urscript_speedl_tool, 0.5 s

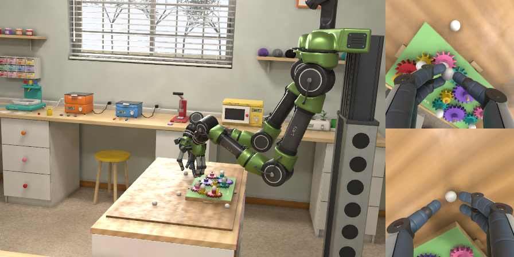R -7 622 2114, 0 100 -1, 64 0 77, 28, tips 0 -23 146, 12 22 146, -12 22 147. L 40 571 1848, 0 100 0, -48 0 88, 10, tips 0 13 144, 12 -14 146, -12 -13 146. Base. Camera 1434, 1 20 98, 100 -4 0

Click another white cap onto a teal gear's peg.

speedl(in_tool([0.000, 0.000, 0.000, 0.00, 0.00, 0.00]), a=5) # right
rq_move(199) # right
set_thumb([0.000, 0.000, 0.000]) # right
set_index([0.000, 0.000, 0.000]) # right
set_middle([0.000, 0.000, 0.000]) # right
speedl(in_tool([-0.043, 0.031, 0.028, 0.00, 0.00, -0.05]), a=5) # left
rq_move(255) # left
set_thumb([0.000, 0.000, 0.000]) # left
set_index([0.000, 0.000, 0.000]) # left
set_middle([0.000, 0.000, 0.000]) # left
set_base([0.000, 0.000, 0.000])
